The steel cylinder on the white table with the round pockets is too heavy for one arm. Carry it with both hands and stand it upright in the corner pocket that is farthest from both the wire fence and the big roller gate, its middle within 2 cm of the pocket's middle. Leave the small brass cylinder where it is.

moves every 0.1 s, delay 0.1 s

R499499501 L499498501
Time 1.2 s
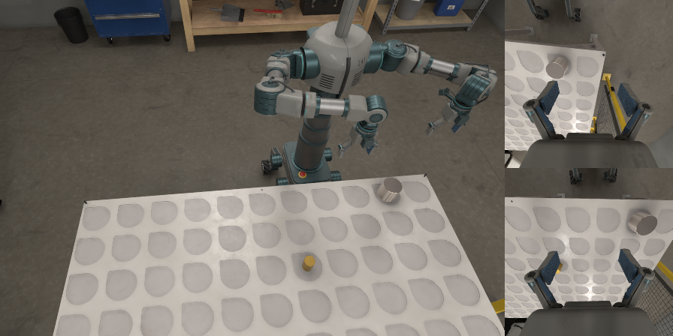C555 R595721419500600500599500516096e516669434 L682721446500600500599500516096e728701501

R501502501502502498500 L498502500501497502500
R505507500506506496500 L497508497503492505500e501501502
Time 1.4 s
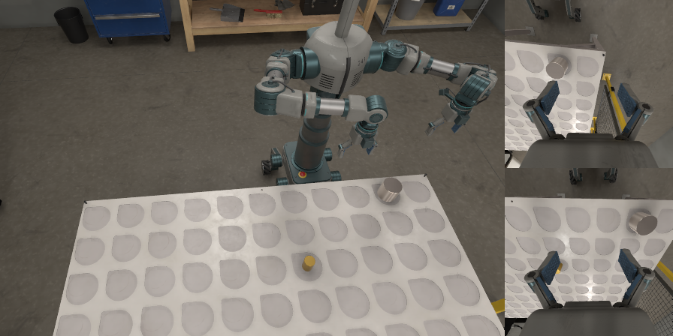C555 R595721419500600500599500515096e516669434 L682721446499600500599500516096e728701501

R509512499510508494500 L497514495505489508500
R511515498512510493500 L497516494505487510500
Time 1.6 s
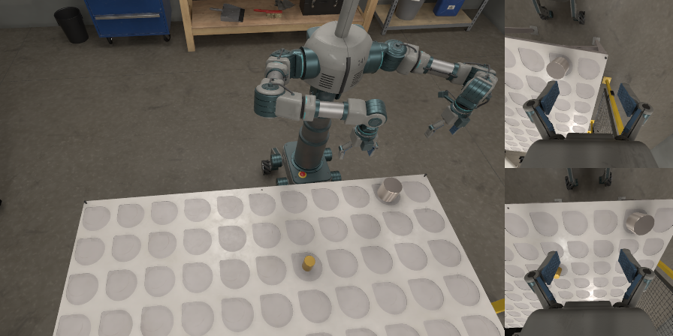C555 R597723418504600506599496510096e516671433 L682724445495600503597504524096e728701502

R512516499512511493500 L496516495506486510500
R511515499512511493500 L496515495506485510500
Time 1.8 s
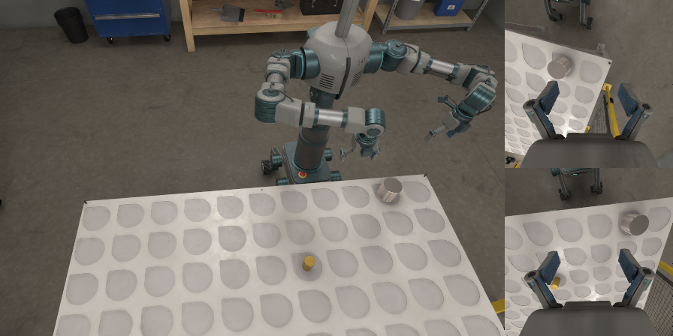C555 R599727418510598515599490502096e517675432 L681728443487599507594510533096e729702502

R511515500512510492500 L495515495506485510500
R511514500512510492500 L495516495505486510500
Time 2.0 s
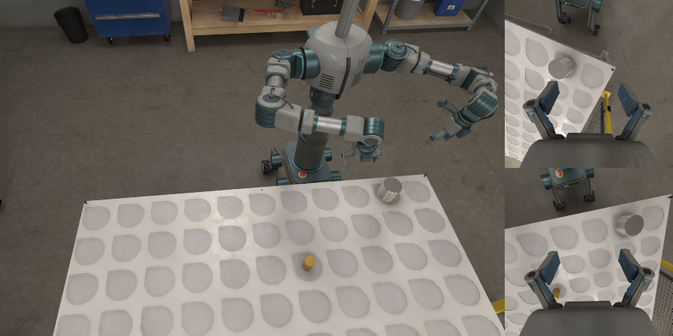C555 R602730417516596523599485492096e517679431 L681731442478597510588515545096e729704503

R511514499512511492500 L495516495505486510500
R511514498511511492500 L495515495505486510500
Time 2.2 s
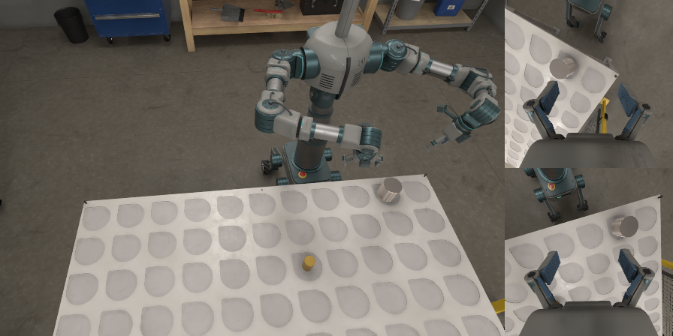C555 R606734417526591531596480481096e517686430 L679736440468594511580521557096e729707505

R511514498511511493500 L496515495506486510500
R511514499512511493500 L496515494506486510500
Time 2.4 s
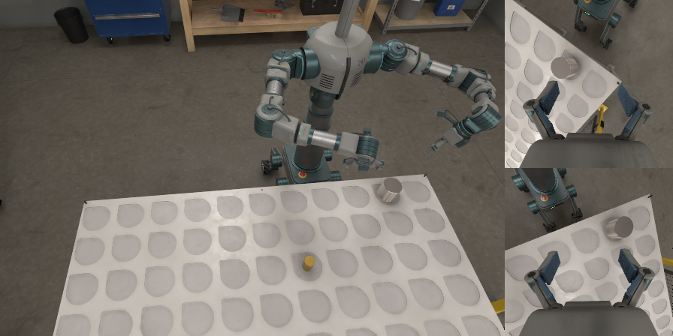C555 R608737416531588535594477474096e517688430 L679739439462592511574523563096e729707505

R512514500512510492500 L496515494505485510500
R512514500512510492500 L496515495505485510500
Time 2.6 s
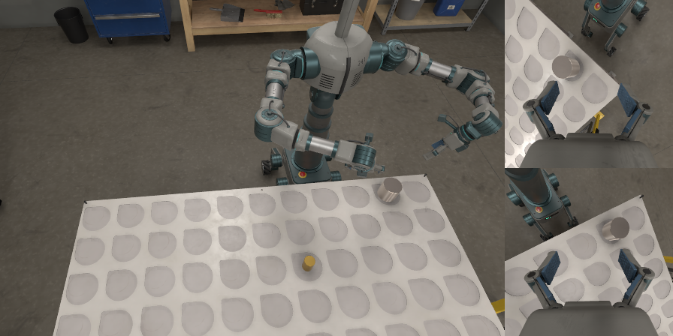C555 R610740416539583540590476464096e517693429 L678743438454588511565525572096e729709506

R512515500512511492500 L495515496506486510500
R511515499512511492500 L495515495506486510500
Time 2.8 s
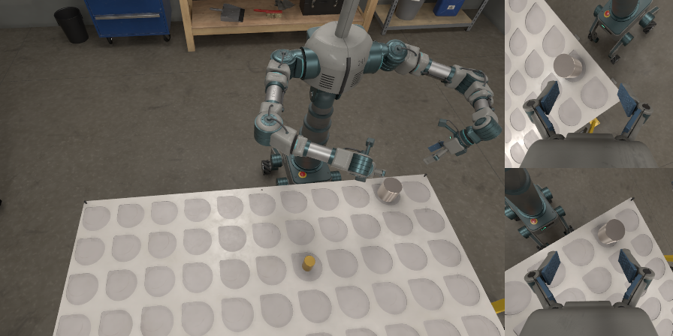C555 R613744416546577544586474455096e517698429 L678746437446584509554526580096e729711508

R510514499512511492500 L494515494505485510500
R511514500512511493500e501522502 L494515495505485511500
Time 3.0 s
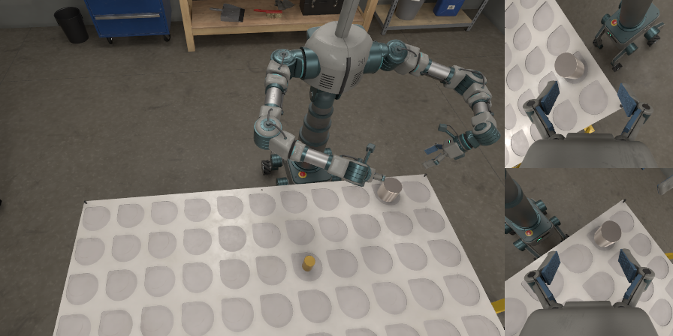C555 R617748415556568548579474444096e516706430 L676751435437578506540526588096e729714509

R511515500512511493500e502522503 L494515496505486511500
R511515500511511492500 L494514496506486510500
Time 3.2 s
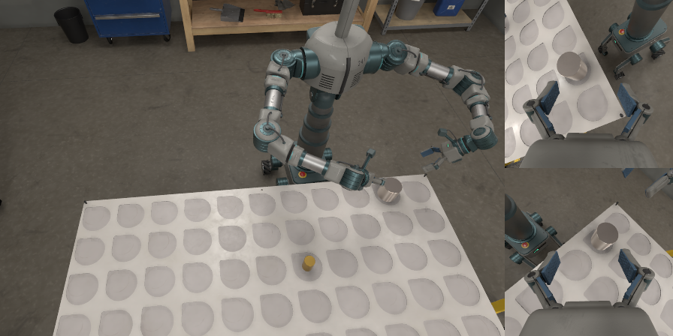C555 R619751415561562548574476437096e516708430 L675754434432573503531525592096e729714510

R511515500511511492500 L494514495506486510500
R511515500512511493500 L494515495506486510500
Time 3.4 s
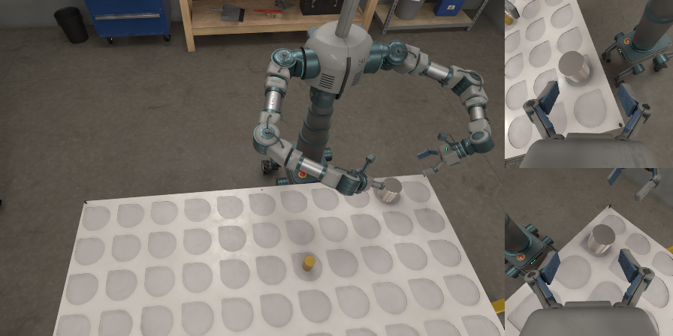C555 R621754415569554548567477430096e516713431 L674757433427568499520522595096e729716512

R512513501512510492500 L493515495505485510500
R512514501512510492500 L493515495505485510500
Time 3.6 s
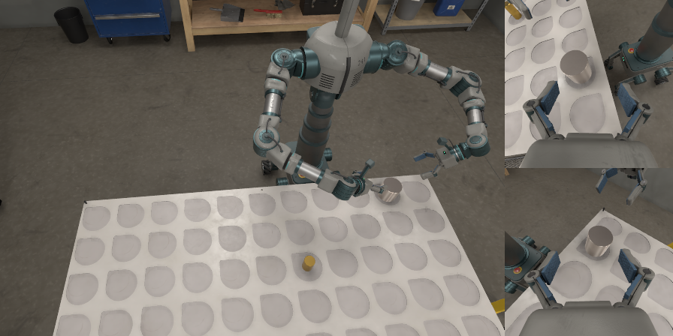C555 R624758415575546547560481423096e516719432 L673761431422562494508519598096e729718513

R511514501512511493500 L493515495505486510500
R511514501512511493500 L493515495506486510500
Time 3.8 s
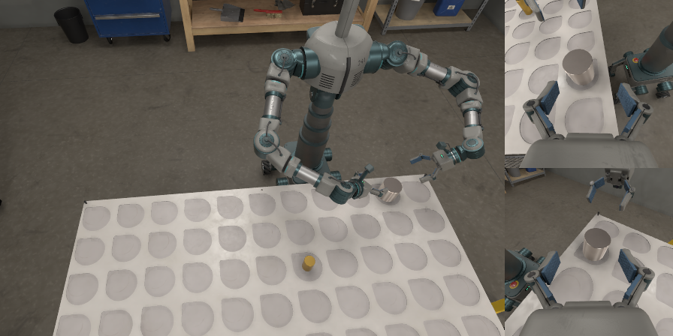C555 R627761415581538545553485417096e517725434 L672764430418556488496515599096e729720515

R511514501512511492500 L492515495506485510500
R510514502512511492500 L492515495506485510500
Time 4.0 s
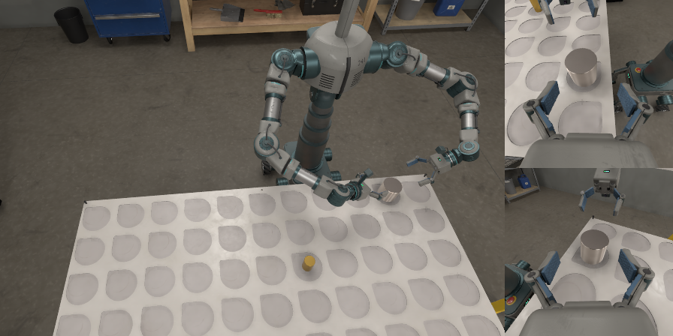C555 R630764415586529541546490412096e517731436 L670768429416551482484509598096e729722516

R508512503510510494500 L493513497505488508500e499506504
R506509503507508495500 L494509498503491506500
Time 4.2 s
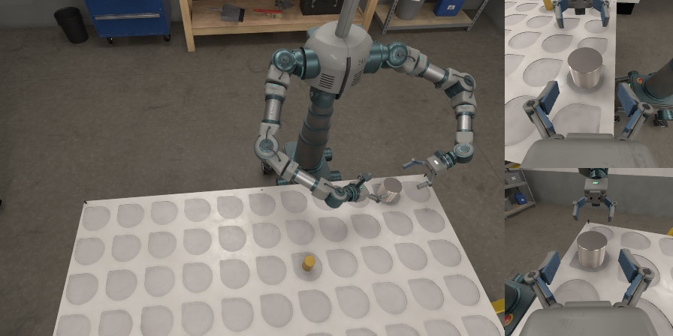C555 R632768415591520535537497407096e518739440 L669772428415545474472502596096e728724518

R503504502504504497500 L496504499501494503500
hold
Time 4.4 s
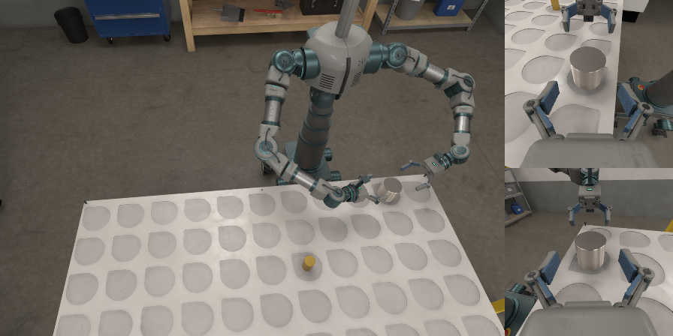C555 R633770415593516533533500406096e518742442 L668774427415543470467500594096e728725518

L499498501500500500500
hold
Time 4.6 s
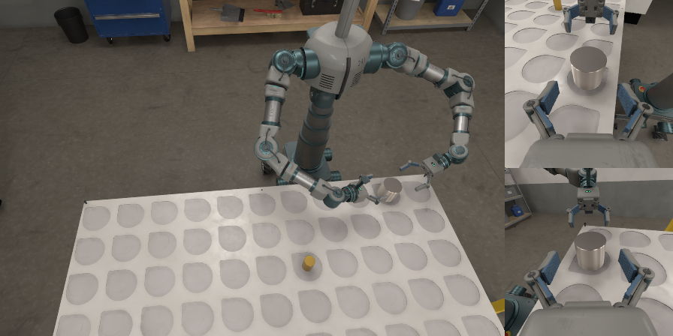C555 R633770415593516533533500406096e518742442 L668774427415543470467500594096e728725519

L499498501500500500500
hold
hold
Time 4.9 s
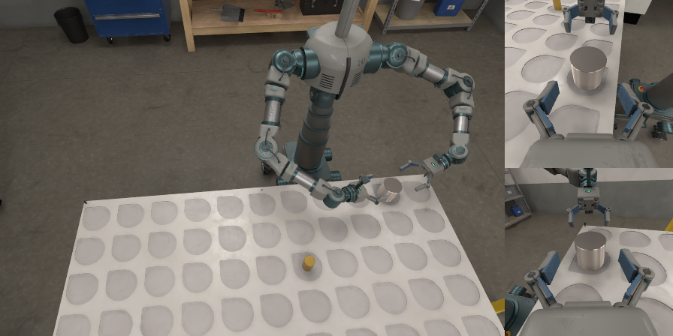C555 R633770415593516533533500406096e518742442 L668774427415542470467500594096e728725518

R498497502
hold
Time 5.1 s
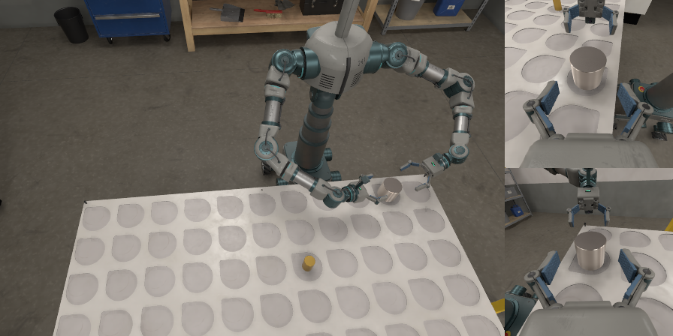C555 R633770415593516533533500406096e518742442 L668774427415542470467500594096e728725519

R499497501
hold
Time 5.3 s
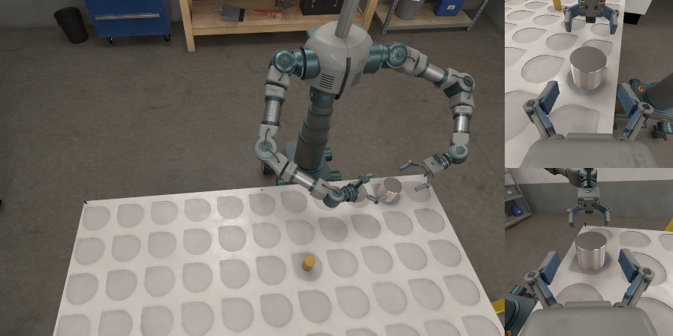C555 R633770416593516533533500406096e517742442 L668774427415543470467500594096e728725519

hold
R511505504 L488508496
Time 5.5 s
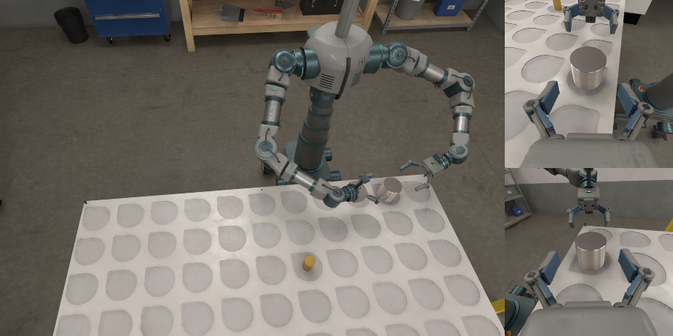C555 R633769415593516533533500406096e518742442 L668774427415543470467500594096e728725519

R524512507 L476518492
R530515510 L470523490
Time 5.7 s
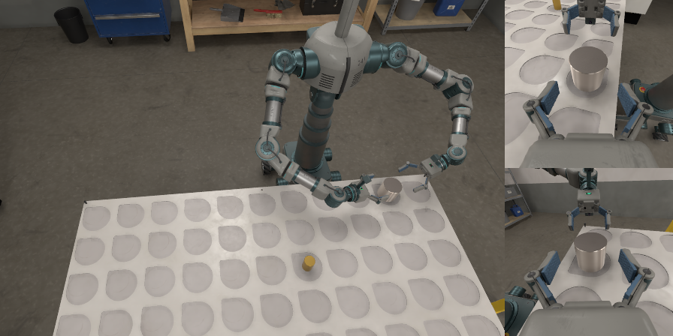C555 R637771416593516533534500406096e519742442 L665777426415542470467500594096e728726517

R529512512500501500500 L471522490
R525508512 L473517492
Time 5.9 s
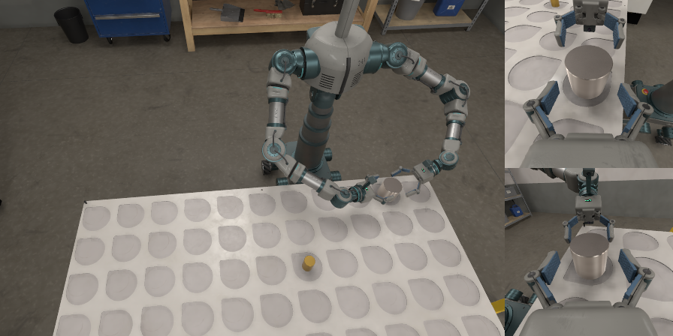C555 R643775418593516533534500406096e526745442 L658782424414542470467500594096e725731514

R521505509 L478512494
R515503507 L484507495
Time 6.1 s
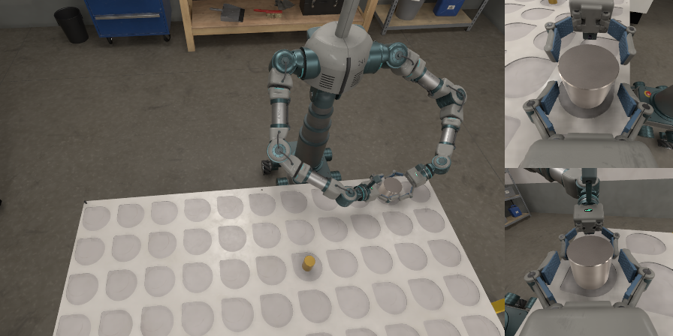C555 R649776420593516533533500406096e531747443 L653786422414542470467500594096e723735511

R509501505500500500500e512499500 L490504497
R503499503e507498499 L494500499
